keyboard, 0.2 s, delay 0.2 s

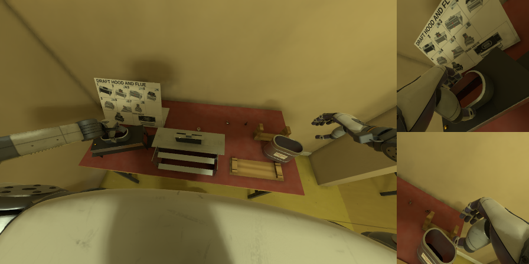R 481 444 292, -16 95 27, 8 -26 96, 41, tips 15 19 124, 21 75 125, 4 75 125, -12 76 121, -28 77 109. L -438 603 364, -18 98 -4, 16 -1 -99, 62, tips 17 -9 125, 21 -86 125, 4 -86 125, -13 -86 122, -28 -81 109. Base. Camera 777, 0 84 53, 100 0 0

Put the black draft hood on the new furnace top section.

L> r39 w24 k1 e1 j1 x15
